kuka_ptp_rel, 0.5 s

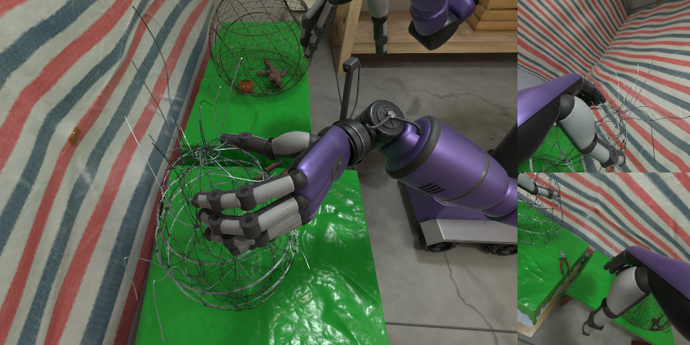R joints 53 -13 -34 105 -9 -116 32, 763 36 353, 0 0 -100, 100 0 0, 168, tips 26 -18 216, 37 182 218, 7 183 219, -22 184 213, -49 181 180. L joints 36 16 -15 93 -54 -57 141, 1038 527 382, 99 4 -10, 2 -98 -19, 155, tips 27 24 209, 36 -154 221, 7 -160 219, -22 -172 213, -49 -181 180. Torso joints 251. Camera 926 835 762, 8 -64 -77, -100 -7 -5

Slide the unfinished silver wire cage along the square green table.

L: PTP_REL {A1 0.19, A2 -0.08, A3 0.14, A4 0.49, A5 0.42, A6 -0.25, A7 -0.81}
L: GRIP(152.2)
L: SET_thumb({thumb_x -0.9, thumb_y -0.1, thumb_z -0.3})
L: SET_ring({ring_x -0.2, ring_y 1.0, ring_z 0.5})
